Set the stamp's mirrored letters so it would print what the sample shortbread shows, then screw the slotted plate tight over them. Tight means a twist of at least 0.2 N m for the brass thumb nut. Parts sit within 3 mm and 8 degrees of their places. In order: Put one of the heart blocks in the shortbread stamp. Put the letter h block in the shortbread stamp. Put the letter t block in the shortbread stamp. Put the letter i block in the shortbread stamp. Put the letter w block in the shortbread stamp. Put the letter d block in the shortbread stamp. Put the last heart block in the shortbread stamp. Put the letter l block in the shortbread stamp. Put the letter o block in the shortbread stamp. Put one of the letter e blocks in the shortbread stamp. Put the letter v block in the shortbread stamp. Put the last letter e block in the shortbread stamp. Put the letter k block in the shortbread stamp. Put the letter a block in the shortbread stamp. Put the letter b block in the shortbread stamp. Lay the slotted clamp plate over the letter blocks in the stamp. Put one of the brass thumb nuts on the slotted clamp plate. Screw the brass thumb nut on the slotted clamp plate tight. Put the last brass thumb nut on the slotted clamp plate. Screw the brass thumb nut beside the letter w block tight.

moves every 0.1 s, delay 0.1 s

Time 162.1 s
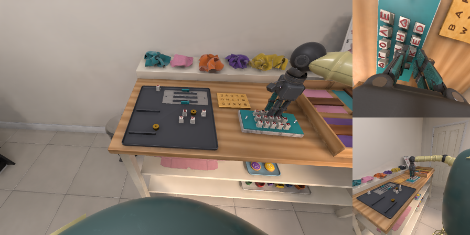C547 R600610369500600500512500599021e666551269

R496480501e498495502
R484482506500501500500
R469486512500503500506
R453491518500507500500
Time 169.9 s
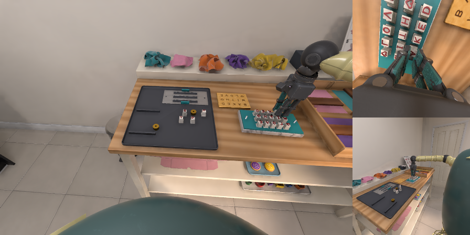C547 R607611368500600500512500599015e668552265

hold
R499499501
R498499501
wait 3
R499501500
R499502499
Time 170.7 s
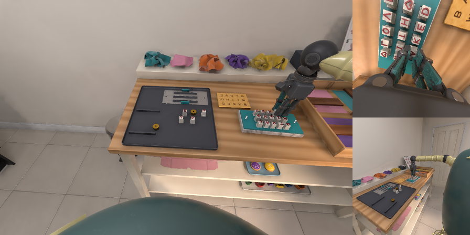C547 R606611368500600500512500599015e668552265

R499503499
R499503500
R500504500
R500504500
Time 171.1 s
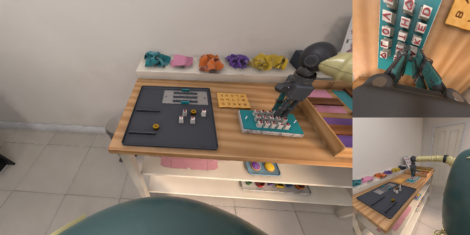C547 R606612368500600500512500599015e668553265

hold
hold
R499500500
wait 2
R500500501
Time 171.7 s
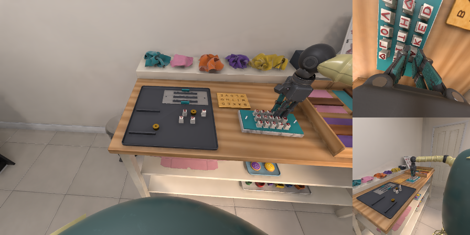C547 R606613368500600500512500599015e668553265

hold
R499500501
R499500501500500500515
R500500501500500500506
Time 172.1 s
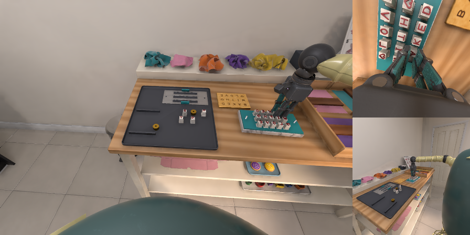C547 R606613368500600500512500599015e668553266

hold
hold
R499499500
R499493499
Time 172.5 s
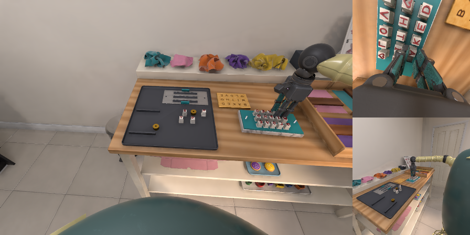C547 R606613368500600500512500599021e668553265

R499486499
R499481499
R496480500
R482482501e495494509
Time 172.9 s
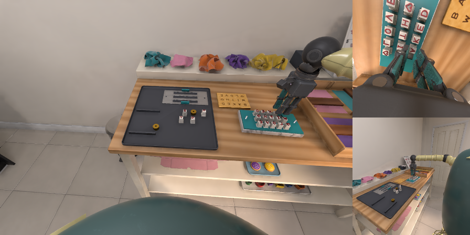C547 R606606368500600500512500599021e668550265

R465486503500500500506
R449492504
R439497504
R435499504500499500496e477492538
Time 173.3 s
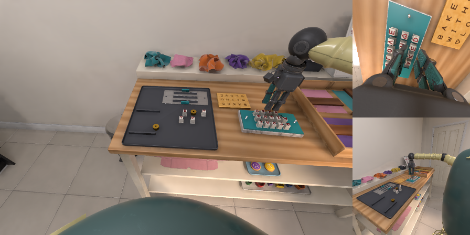C547 R586602370500600500512500599027e661546276

R435500504e475495539
R436500505e472494540
R435500505e469493540
R434500505e466493540
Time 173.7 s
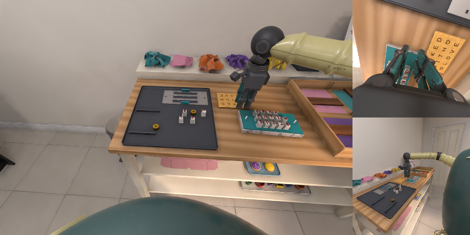C547 R558602372501600500511500599023e649543294

R435500505e463494539
R436500506e461495538
R436502506
R437506505
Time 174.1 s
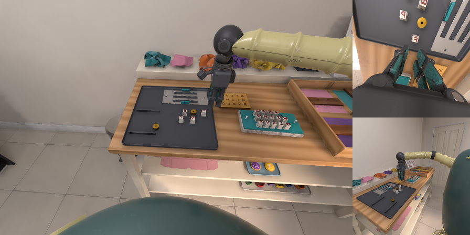C547 R526603374501600500511500599023e631540311

R443511503
R462517502
R481519501501499501500
R494512500
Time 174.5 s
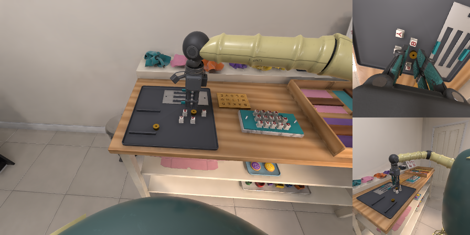C547 R512609375501600500511500599023e619541321

R498504500
hold
hold
R501500500
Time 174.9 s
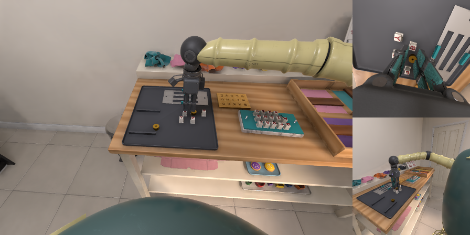C547 R511610375500600500511500599023e618542322

hold
R501500499
hold
hold
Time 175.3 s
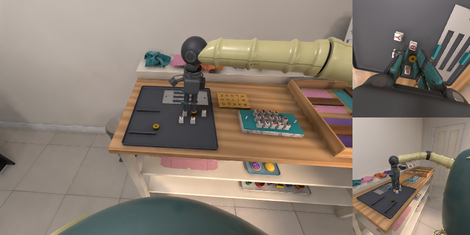C547 R512610375500600500511500599023e619542321

hold
R497507500500499500500
R495514500e497511505
R496517500499499500500
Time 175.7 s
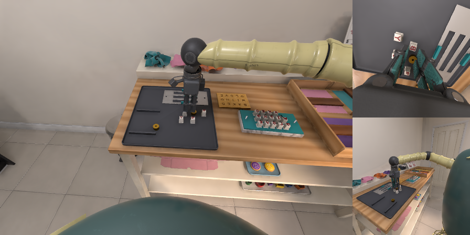C547 R511613375500600500510500600023e618544322

R498514500
R499507499
R500502499501500500487
hold
